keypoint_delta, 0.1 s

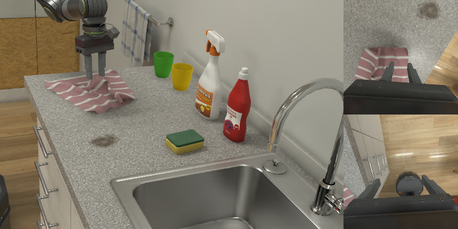R -510 592 1257, 0 100 0, -91 0 -41, 110. L -179 611 1416, 6 100 -7, -74 0 -68, 35. Camera 1643, 4 46 89, 100 -9 0

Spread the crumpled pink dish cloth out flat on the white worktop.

R500500500500500500500500499 L501516492509499497498499506
